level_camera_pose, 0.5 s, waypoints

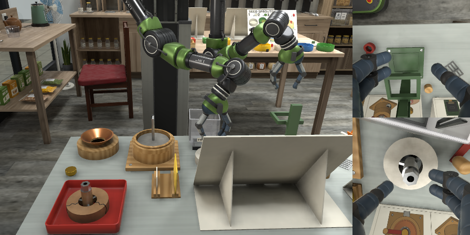R 137 505 928, 0 100 0, 96 0 29, 49, tips 0 -34 145, 12 32 147, -12 32 146. L 428 374 1101, 0 100 0, 100 0 -7, 55, tips 0 37 145, 12 -35 146, -12 -36 146. Base. Camera 1356, 1 43 90, 100 -1 0
R534626482500600500596500529049t500500500i500500500m500500500 L607593525500600500600500493055t500500500i500500500m500500500 B500500500

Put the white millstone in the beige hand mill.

R534638482500600500596500529048
